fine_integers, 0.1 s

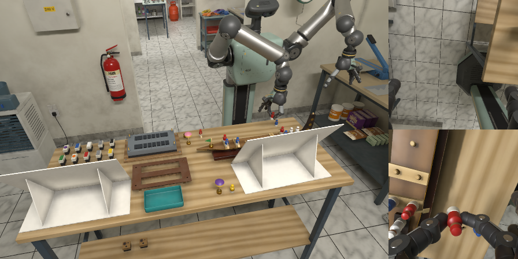R 444 -24 142, -3 -5 -100, -95 -31 5, 11, tips 0 -14 144, 23 78 145, 0 15 146, -23 78 145. L 418 343 266, 0 0 -100, 0 -100 0, 126, tips 0 76 145, 23 -102 129, 0 -74 147, -23 -102 129. Base. Camera 1442 -633 850, -80 15 -58, 20 98 -3
44442,-2384,14201,24914,-18144,48,1148,0,-1401,14395,2303,7756,14545,0,1517,14564,-2303,7809,14473,41775,34338,26580,31399,4,-28,12610,0,7553,14500,2303,-10241,12923,0,-7410,14652,-2303,-10241,12923,0,0,0

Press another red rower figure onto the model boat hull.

45450,-3274,14233,26178,-16077,-16,0,0,219,13604,2303,7746,14552,0,-1134,13249,-2303,7773,14489,41792,34367,26559,31411,3,-31,12610,0,7574,14486,2303,-10307,12872,0,-7410,14652,-2303,-10307,12872,1,-7,-1
